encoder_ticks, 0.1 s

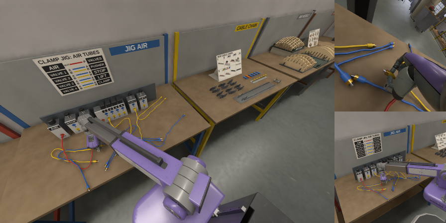R joints -16 80 236 18 -104 -134, 639 209 24, 7 -12 -99, -88 46 -12, 0, tips 17 36 104, 19 58 103, 7 32 72, -8 29 66, -17 31 57. Torso joints 708. Base. Camera 17 120 838, 51 -45 -73, -66 -75 0
1866,2960,236,2254,859,524,0,17,36,104,19,58,103,7,32,72,-8,29,66,-17,31,57,708,0,0,2048

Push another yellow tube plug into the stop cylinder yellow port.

1882,2969,225,2296,891,659,0,20,52,94,23,43,93,7,32,72,-8,29,63,-17,31,57,708,0,0,2048
